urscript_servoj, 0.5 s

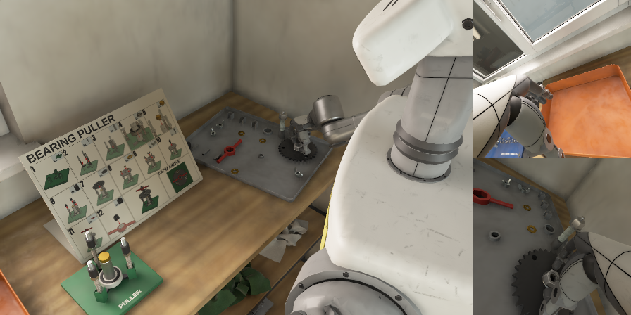R joints -34 71 -7 111 16 -47 85, 357 -656 21, 0 0 -100, 72 -69 0, 20, tips 16 25 122, 17 77 123, 7 47 80, -11 43 71. L joints 35 62 -12 126 53 -100 51, 596 374 342, 0 0 -100, -99 -11 0, 104, tips 9 10 133, 25 -112 135, 6 -113 135, -11 -113 131. Torso joints 781. Base. Camera 88 408 854, 33 -70 -63, -91 -42 0
servoj([-0.5946, 1.2438, -0.1149, 1.9330, 0.2768, -0.8229, 1.4834]) # right
rq_move(205) # right
set_thumb([0.016, 0.025, 0.122]) # right
set_index([0.017, 0.077, 0.123]) # right
set_middle([0.007, 0.047, 0.080]) # right
set_ring([-0.011, 0.043, 0.071]) # right
servoj([0.6064, 1.0881, -0.2127, 2.2060, 0.9309, -1.7390, 0.8918]) # left
rq_move(0) # left
set_thumb([0.009, 0.010, 0.133]) # left
set_index([0.025, -0.112, 0.135]) # left
set_middle([0.006, -0.113, 0.135]) # left
set_ring([-0.011, -0.113, 0.131]) # left
set_torso([0.781])
set_base([0.000, 0.000, 0.0000])

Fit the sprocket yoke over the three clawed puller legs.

servoj([-0.5935, 1.2439, -0.1169, 1.9316, 0.2788, -0.8223, 1.4824]) # right
rq_move(239) # right
set_thumb([0.017, 0.036, 0.122]) # right
set_index([0.018, 0.068, 0.123]) # right
set_ring([-0.011, 0.043, 0.072]) # right
set_base([0.000, 0.000, 0.0002])
